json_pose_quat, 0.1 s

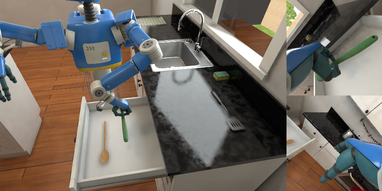R 490 -369 1217, 0 0 -100, 100 0 0, 96, tips 15 -12 123, 21 106 124, 4 106 125. L 498 76 933, -1 1 -100, -10 -100 -1, 4, tips 18 -33 107, 18 -58 108, 6 -45 63. Base. Camera 1181 9 1681, -72 20 -66, 26 96 0
{"right": {"position": [0.490, -0.369, 1.217], "rotation": [0.002, -0.707, -0.707, 0.000], "gripper": 0.096, "thumb": [0.015, -0.012, 0.123], "index": [0.021, 0.106, 0.124], "middle": [0.004, 0.106, 0.125]}, "left": {"position": [0.498, 0.076, 0.933], "rotation": [0.003, -0.999, 0.049, 0.004], "gripper": 0.004, "thumb": [0.018, -0.033, 0.107], "index": [0.018, -0.058, 0.108], "middle": [0.006, -0.045, 0.063]}, "base": [0.000, 0.000, 0.000]}

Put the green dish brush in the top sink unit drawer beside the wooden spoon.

{"right": {"position": [0.490, -0.368, 1.217], "rotation": [0.001, -0.707, -0.707, 0.000]}, "left": {"position": [0.494, 0.037, 0.891], "rotation": [0.001, -0.999, 0.049, 0.002], "gripper": 0.000, "thumb": [0.018, -0.036, 0.104], "index": [0.019, -0.052, 0.105]}, "base": [0.000, 0.000, -0.001]}
